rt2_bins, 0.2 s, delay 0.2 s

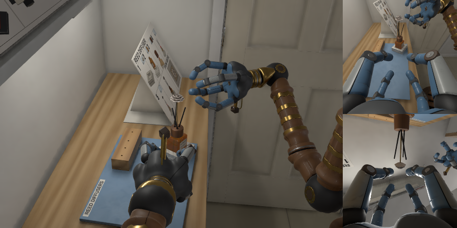R 517 -363 251, 77 64 -1, -45 55 70, 54, tips 0 -37 179, 36 0 179, 0 36 179, -37 0 179. L 503 -59 186, 21 -89 -41, -62 -44 65, 60, tips 0 40 179, 40 0 179, 0 -40 179, -40 0 179. Camera 269 619 787, 27 -80 -53, -94 -33 2

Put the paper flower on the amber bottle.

0 120 119 130 128 128 128 169 128 125 128 131 128 128 128 130 128 126 128 128 128 128 128 128 128 128 176 128 128 128 128 128 128 128 128 128 128 128 128
